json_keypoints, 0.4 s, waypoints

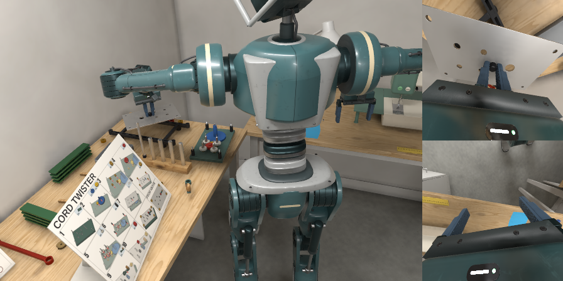R 273 -332 149, 0 0 -100, 0 100 0, 110. L 468 497 138, 17 6 -98, -33 94 0, 15. Base. Camera -903 210 869, 84 2 -55, -3 -100 -7
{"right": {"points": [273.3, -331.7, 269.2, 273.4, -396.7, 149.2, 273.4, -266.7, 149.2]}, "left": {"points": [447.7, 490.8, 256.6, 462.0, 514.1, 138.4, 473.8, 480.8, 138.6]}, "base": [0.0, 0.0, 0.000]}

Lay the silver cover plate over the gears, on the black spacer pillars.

{"right": {"points": [273.1, -332.2, 269.4, 273.2, -397.1, 149.4, 273.2, -267.1, 149.5]}, "left": {"points": [449.2, 437.1, 259.1, 471.5, 443.6, 140.9, 468.4, 423.8, 140.9]}, "base": [-0.2, 0.1, 0.000]}
